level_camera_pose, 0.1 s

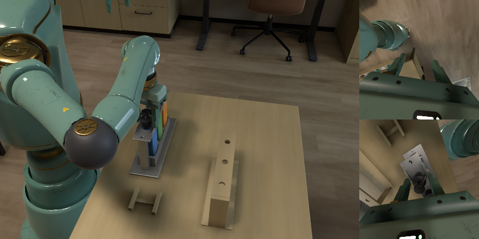R -94 612 703, 0 100 0, -89 0 46, 47. L -223 483 1184, -9 99 9, 71 0 70, 68. Base. Camera 776, 0 66 75, 100 0 0
R477653426500600500411500546047 L444621546491599509571500570068 B500500500

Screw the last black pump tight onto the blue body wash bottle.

R476650426500600500411500545047
